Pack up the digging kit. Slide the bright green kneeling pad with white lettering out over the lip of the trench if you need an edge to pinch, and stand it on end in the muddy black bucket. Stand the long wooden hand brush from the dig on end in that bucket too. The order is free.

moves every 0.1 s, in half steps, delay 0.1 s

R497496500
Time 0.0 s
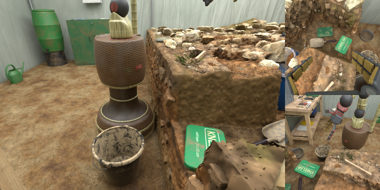C527 R590491463517589458403507475132e491386534

hold
R495508494496500501500
R491526484490498500500
R485550471482494499500
R480568460476490498500
R477580452475486497500
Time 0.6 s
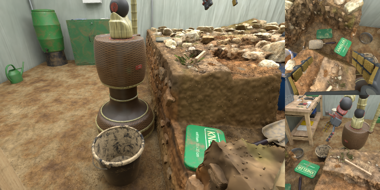C527 R588496460518586452404504473132e493387533

R476584448478484497500
R478582444486482498500
R479580438493478500500
R478578431498476501500
R477576427505476504500
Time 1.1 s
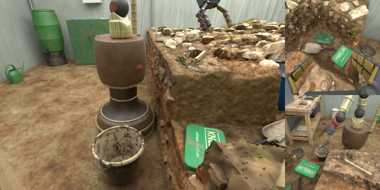C527 R583519445527578443410500457132e497395526

R479566433510478503500
R483556440510480500500
R483548450510482500500
R481544459509484498500
R484542462509486498500
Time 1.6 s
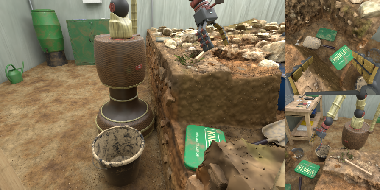C527 R579536429536582456420503440132e503401508

R483540465506486498500
R483542465506486498500
R478556461508484497500
R473572455508480494500
R469588453504478492500
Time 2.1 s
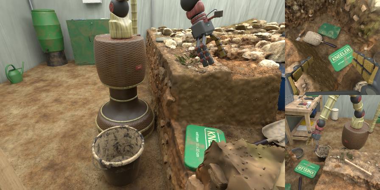C527 R575549419542584467429509430132e506407491

R468590454500478490500
R468590461496478491500
R469592466491480492500
R470594470487484492500
R469596473484488492500e497596440
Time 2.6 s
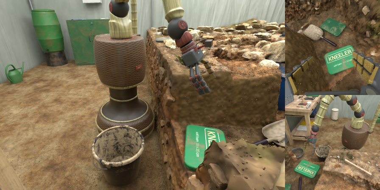C527 R567574408554581478446513417132e503427470

R476592478481492494500e501592449
R484586482479494496500
R493568488482496496500
R500544493486498498500
R503522498
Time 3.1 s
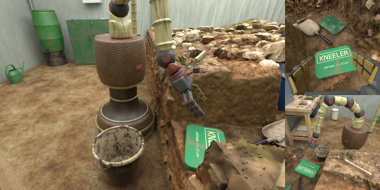C527 R562598402560575472454503411132e502449459

R501506502496500501500
hold
hold
hold
hold
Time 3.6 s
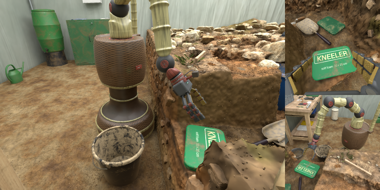C527 R562601402560574469455500411132e503452458

hold
R501494504
hold
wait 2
R509512496
R522532489
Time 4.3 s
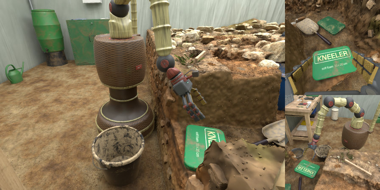C527 R563601402560574469455500411132e503452459

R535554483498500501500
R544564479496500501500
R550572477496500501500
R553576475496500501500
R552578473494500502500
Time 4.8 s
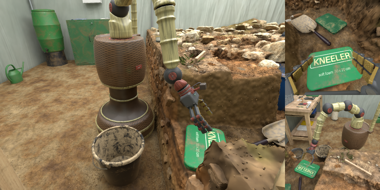C527 R572616397560574469455498411132e510468456

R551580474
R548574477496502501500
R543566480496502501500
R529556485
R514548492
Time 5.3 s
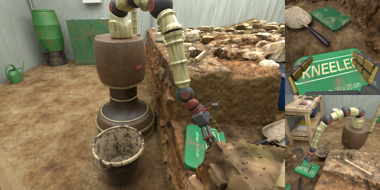C527 R585637390559574467455495411132e517494457

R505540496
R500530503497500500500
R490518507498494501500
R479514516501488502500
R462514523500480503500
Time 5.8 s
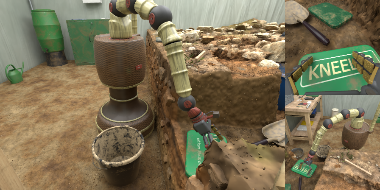C527 R587645389560573466456494410132e517505458

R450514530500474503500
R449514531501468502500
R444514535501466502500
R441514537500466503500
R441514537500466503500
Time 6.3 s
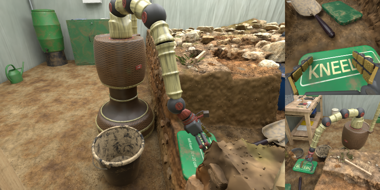C527 R577645394566573481478494403132e508503452

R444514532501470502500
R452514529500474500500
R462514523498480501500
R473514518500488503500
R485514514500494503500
